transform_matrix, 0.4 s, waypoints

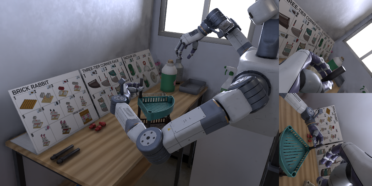R 401 -111 413, 25 -24 -94, 71 70 1, 30, tips 15 24 124, 24 69 125, 7 69 125, -10 41 66, -21 39 60. L 584 -11 238, -41 -91 1, -91 41 -2, 10, tips 15 -33 125, 24 -58 125, 7 -57 125, -10 -43 56, -22 -42 51. Camera 32 1022 659, 44 -82 -36, -87 -49 6
right matrix: -0.654 0.714 0.248 0.401 0.675 0.700 -0.236 -0.111 -0.342 0.014 -0.940 0.413; gripper: 0.030; thumb: 0.015 0.024 0.124; index: 0.024 0.069 0.125; middle: 0.007 0.069 0.125; ring: -0.010 0.041 0.066; little: -0.021 0.039 0.060
left matrix: -0.018 -0.913 -0.407 0.584 0.018 0.407 -0.913 -0.011 1.000 -0.024 0.010 0.238; gripper: 0.010; thumb: 0.015 -0.033 0.125; index: 0.024 -0.058 0.125; middle: 0.007 -0.057 0.125; ring: -0.010 -0.043 0.056; little: -0.022 -0.042 0.051

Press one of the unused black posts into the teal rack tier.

right matrix: -0.654 0.714 0.248 0.402 0.675 0.700 -0.236 -0.111 -0.342 0.013 -0.940 0.411; index: 0.025 0.069 0.125; ring: -0.010 0.041 0.065
left matrix: -0.033 -0.913 -0.407 0.584 0.011 0.407 -0.913 -0.011 0.999 -0.035 -0.003 0.242; gripper: 0.000; thumb: 0.017 -0.058 0.115; index: 0.021 -0.046 0.121; middle: 0.005 -0.045 0.118; ring: -0.011 -0.043 0.056; little: -0.021 -0.041 0.051
